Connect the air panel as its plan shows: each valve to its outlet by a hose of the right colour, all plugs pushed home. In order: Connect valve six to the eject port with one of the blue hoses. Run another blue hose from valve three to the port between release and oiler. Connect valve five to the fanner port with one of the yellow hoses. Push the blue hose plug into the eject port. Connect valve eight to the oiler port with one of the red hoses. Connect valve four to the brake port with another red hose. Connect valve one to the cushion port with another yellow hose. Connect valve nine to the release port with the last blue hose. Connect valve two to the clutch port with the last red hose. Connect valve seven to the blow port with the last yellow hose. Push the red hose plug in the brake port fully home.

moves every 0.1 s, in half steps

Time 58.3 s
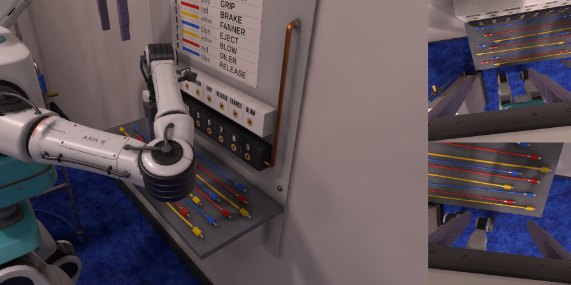C532 R468632434500600500560500420128e478587363 L424574514501600500560499420128e363541542

R500500500500500500495 L500500500500500500495
R504504504502504498500 L502512504502496498500
R511508507503508494487e500494498 L505530510506492496487e480496506
R517514513505514488500e500494498 L505550518509486493500e466488507
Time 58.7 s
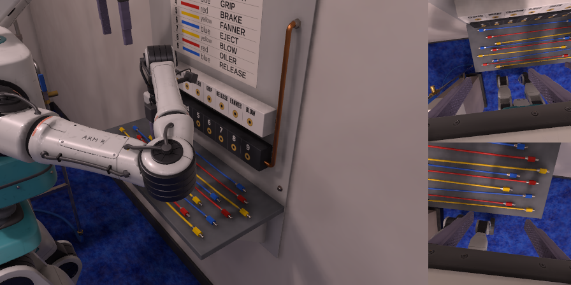C532 R470633435504600502557499418115e478586363 L425579516503600503563500423120e361540543

R523518516507518483491 L506566522513482489478e465492511
R528520518506520481500 L508576525517480487500e473506516
R530520520508522481491 L508578527517478487491e483516515
R530518520508522481500 L508576527515476489500
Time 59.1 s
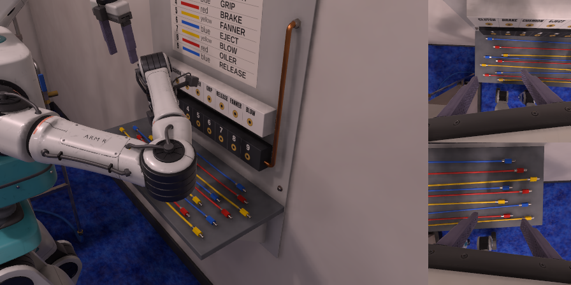C532 R476638439518598505542497409097e478587364 L426596521511598517575503434097e355541546

R530518518508522479492 L508574527515478489492
R530520520508522479500 L510576527517478487500
R530520520508524481491 L508576527517478487491
R530518518508524481500 L506574528517478487500
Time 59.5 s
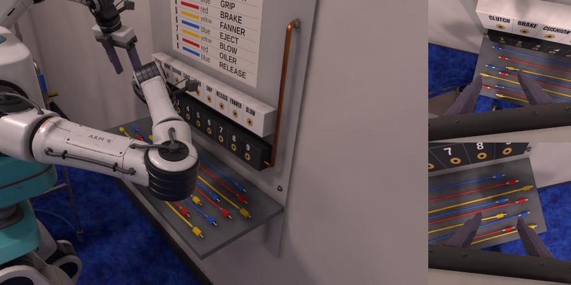C532 R483642443534594506525497403080e479590367 L428613527516594531586502449080e356546548

R527518516508522479491 L506576528517478487491e516516503
R527518516508522479500 L506576528517478489500
R527518516508522479492 L506574528517478489492
R529520516508522481500 L508576525517478487500
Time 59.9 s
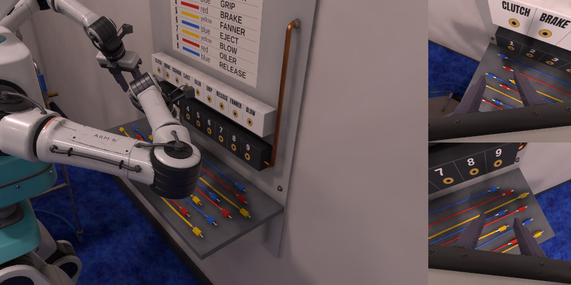C532 R489646447549587504507501400063e479593372 L430630534518587546594499465063e361551548

R530518518508522481491 L506576524517478487491
R527518516506522481500e503502534 L504574524515478487500
R527518516506522481496e505492536 L504574528515478487496
R525514514507518483500e504492530 L504564524513482489500
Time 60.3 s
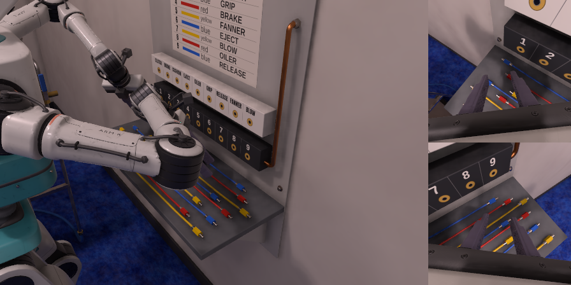C532 R495650450561579499490506401050e480595380 L431647539517579559598493481050e370560547

R517512509505512488500e502496522 L503546516511486493500
R508506505503506494500e501496512 L501526508506492496500
R504500502502502498500 L500510502502498498500
R500500500
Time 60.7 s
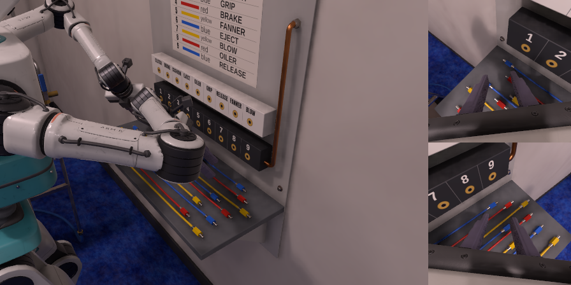C532 R497651451565576498486509401050e481594383 L432652541516576563599491486050e374565546

R500500498500500500500
hold
hold
R511508509496496498503e503490510 L511506509502506504503
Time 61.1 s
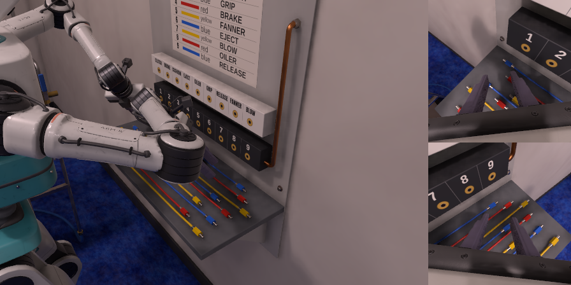C532 R497652451565576498487508401050e480594383 L432652541517576563598491485050e374565546

R523516516494494498494e503482518 L522516518504512506494
R536524521492492499500e501488518 L530526528505516508500
R544532520492492497492 L535530533505518508489
R546536518492492497500 L533534535504516506500
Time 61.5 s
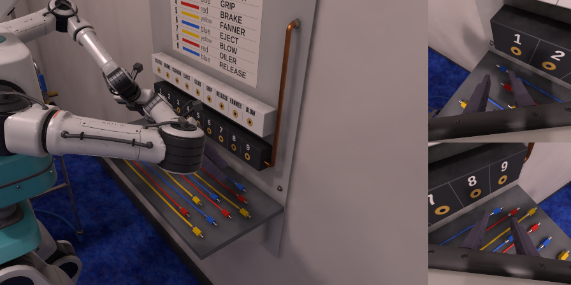C532 R506658455567574496492502400050e481592387 L439658548520574564596498473042e376567545

R543538514494492498500 L529538536502512504500
R543540509 L525540536502506502500
R541542505 L519540535
R530534502 L512534529500502500500
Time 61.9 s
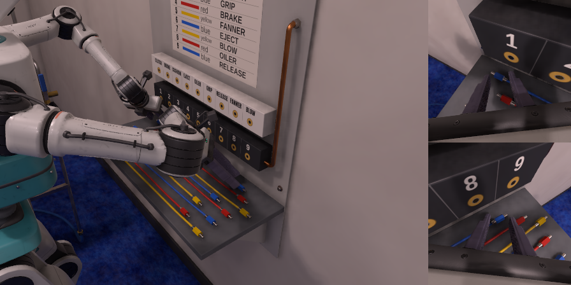C532 R515667457567574496495499400042e480595388 L444667556521574564595500469042e378573545

R520522498 L506524520
R510510497 L501510510
hold
L500500500
hold
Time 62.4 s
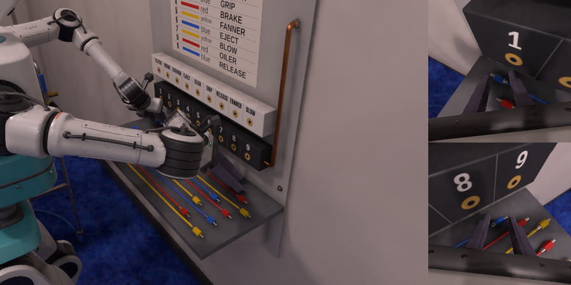C532 R517669457567574497495500400042e480596388 L445669557521574564595500468042e378575545

R500500500
R502504500 L500504502
R506506500 L500506506
R508508501 L502508506
R506508502 L502508506
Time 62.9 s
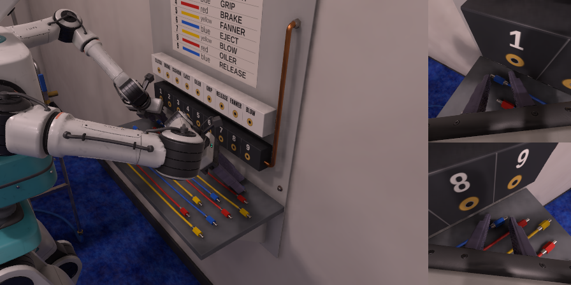C532 R518670457567574497495500400042e480596388 L445671558521574564595500469042e378576545

R506508502 L503508508
R506506500 L503506508
R504504500 L500504504
hold
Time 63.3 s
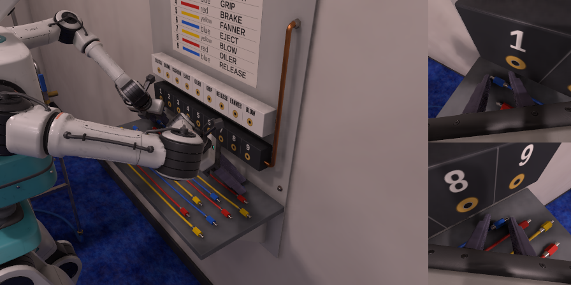C532 R519671457567574497495500400042e480597388 L445672560521574564595500468042e378577545

hold
R500500498500500500496 L498500500500500500496
R500500496 L496500500
hold
hold
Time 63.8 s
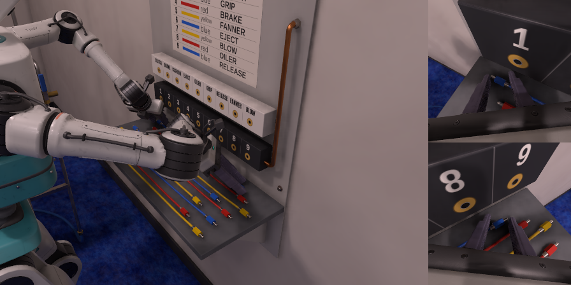C532 R519671456567574497495500400042e480597388 L445672560522574564595500468042e377577545

hold
R500500500500500500496 L500500500500500500496
hold
R500500500500500500496 L500500500500500500496
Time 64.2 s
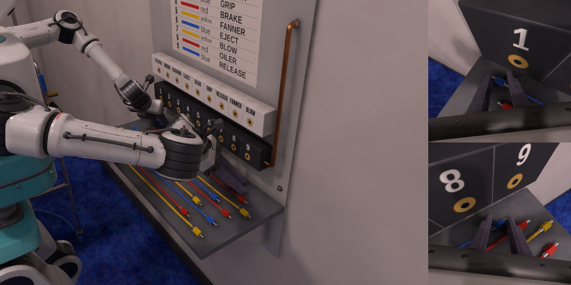C532 R519671456567574497495500400034e480597388 L445672560522574564595500468034e377576545

hold
R500500500500500500496 L500502500500500500496
hold
R500502500500500500496 L500502500500500500496
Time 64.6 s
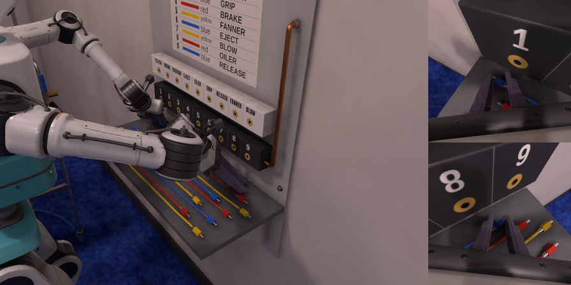C532 R519671456567574497495500400027e480597388 L445672560522574564595500468028e377576545

hold
hold
R496492500 L496492498
R490480499 L492482497
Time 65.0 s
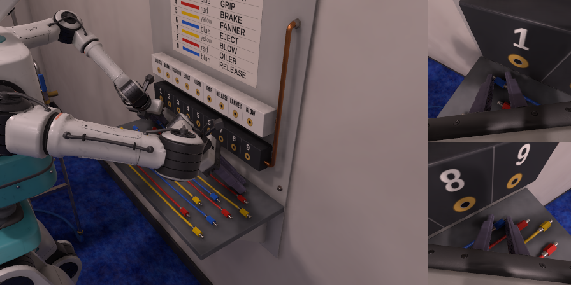C532 R519671456567574497495500400027e480596388 L444671560521574564595500468027e377576545

R484468499 L488470497
R478468500 L482466495
R472472498 L473472494
R466476497 L467478495
